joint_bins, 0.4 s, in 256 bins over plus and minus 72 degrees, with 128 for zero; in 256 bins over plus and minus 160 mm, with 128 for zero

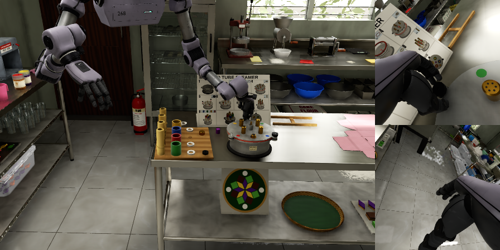R joints 11 30 122 48 -92 -12, 481 -310 413, 0 0 -100, 82 57 0, 96, tips 15 -12 123, 26 105 124, 5 106 125, -16 106 122, -40 102 103. L joints -7 18 79 -14 -90 121, 289 504 118, 2 0 -100, 49 -87 1, 40, tips 15 -19 125, 23 -75 125, 5 -74 125, -11 -40 66, -27 -38 59. Torso joints 706. Base. Camera 1518 -524 806, -79 43 -43, 48 88 0

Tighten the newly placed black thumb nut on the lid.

128 128 128 128 128 128 255 128 128 128 128 128 128 128 128 128 128 128 128 128 128 128 149 134 105 165 102 188 107 128 128 128 128 128 128 128 128 128 128 128 128 128 128 128 128 128 128 128
